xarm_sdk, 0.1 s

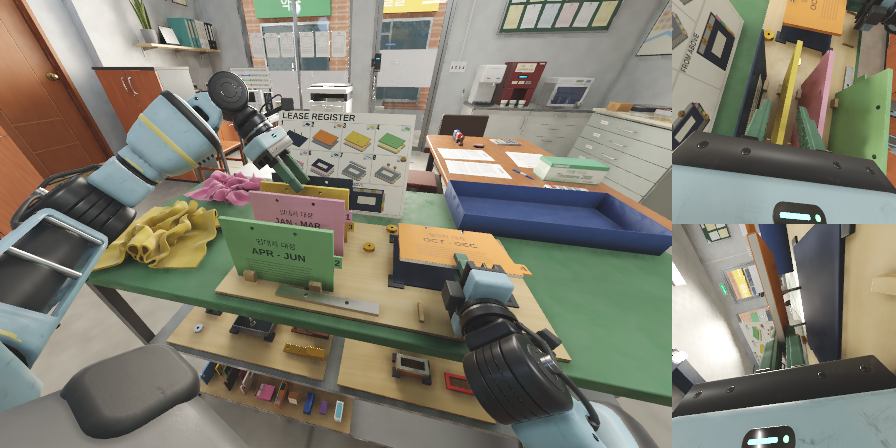R 611 9 74, 93 34 -13, -12 -4 -99, 8. L 584 363 164, 21 -58 -79, -93 -36 1, 36. Base. Head 32 35. Camera 227 46 377, 70 43 -57, 53 -85 0
right.set_servo_cartesian([610.6, 8.5, 73.7, -97.2, 0.1, -70.2])
right.set_gripper_position(60)
left.set_servo_cartesian([583.6, 363.0, 164.1, 179.4, -38.1, -68.8])
left.set_gripper_position(276)
base.move(0.0, 0.0, 0.0)
head.move(31.8, 35.0)

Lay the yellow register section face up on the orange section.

right.set_servo_cartesian([610.6, 8.6, 74.3, -97.0, 0.2, -70.2])
right.set_gripper_position(1)
left.set_servo_cartesian([583.7, 363.0, 147.1, 179.4, -38.1, -68.7])
